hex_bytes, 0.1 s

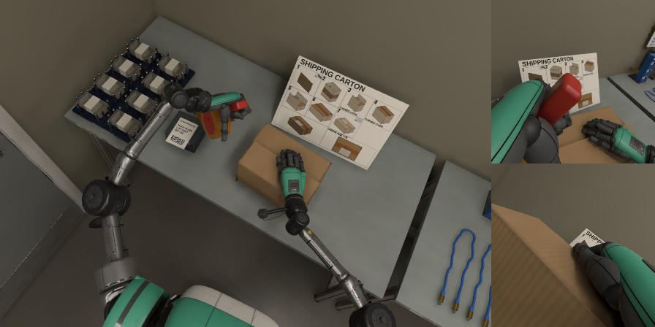R 218 1142 503, -1 77 64, -1 -64 77, 0, tips 39 97 91, 22 111 122, 4 114 124, -13 111 119, -30 106 101. L 78 916 546, 61 67 -42, -64 9 -77, 47, tips -11 26 110, 20 -36 69, 4 -36 68, -8 -30 66, -27 -61 112. Base. Camera 2122, 7 91 42, 100 -8 0

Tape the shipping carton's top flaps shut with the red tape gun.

800800800800800800FFF80080080080080080080080080080080080080080080086279C7D387488B7BF813800800800800800800800800800800800800800800800800800800
